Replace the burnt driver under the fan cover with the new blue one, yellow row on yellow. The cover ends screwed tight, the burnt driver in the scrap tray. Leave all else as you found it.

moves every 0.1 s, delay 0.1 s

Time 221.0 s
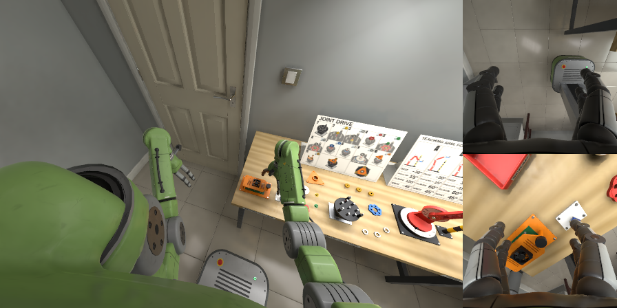C552 R552680342500600500548499412116t518431649i518563650m482568649r482433650e548628266 L434658337500600500593500464126t518574647i518426647m482426647r482574647e452617266

Rt500496498
Rt500498499
Rt500505500i500498500m500498500r500502500
R498500497t500514500i500492500m500492500r500508500
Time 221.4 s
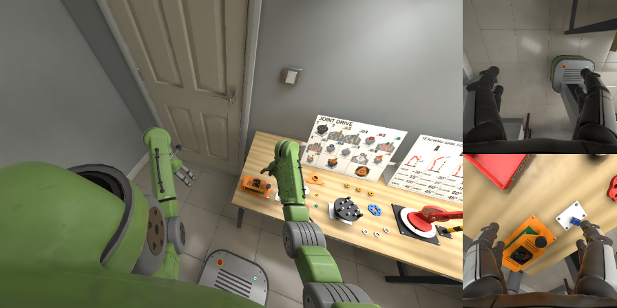C552 R551680342500600500548499412126t518426646i518574647m482574647r482427647e548628266 L434658337500600500593500464126t518574647i518426647m482426647r482574647e452617266

R495500495i500489500m500488500r500511500
R493500494t500509499i500490499m500489499r500510499
R493500494t500505499i500490499m500489499r500510499
R493500494500500501500t500504500i500489500m500489500r500510500
